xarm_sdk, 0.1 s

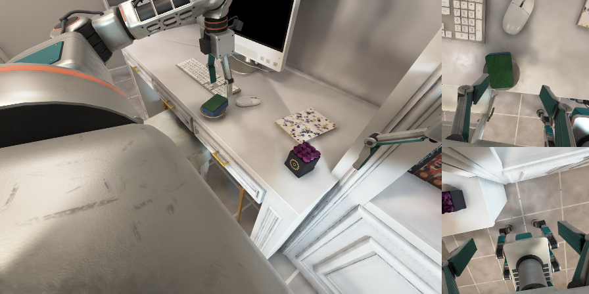R 495 3 206, 0 0 -100, 0 -100 0, 144. L 523 551 144, 8 1 -100, -9 -100 -1, 96. Camera 166 64 489, 40 54 -74, 80 -59 0
right.set_servo_cartesian([495.1, 2.8, 206.0, -179.9, 0.0, -0.2])
right.set_gripper_position(849)
left.set_servo_cartesian([522.5, 550.6, 144.3, -179.2, -4.4, -5.4])
left.set_gripper_position(568)

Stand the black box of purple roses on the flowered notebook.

right.set_servo_cartesian([495.1, 2.9, 205.8, -179.9, 0.0, -0.2])
right.set_gripper_position(850)
left.set_servo_cartesian([527.8, 515.7, 147.3, -179.0, -3.9, -14.4])
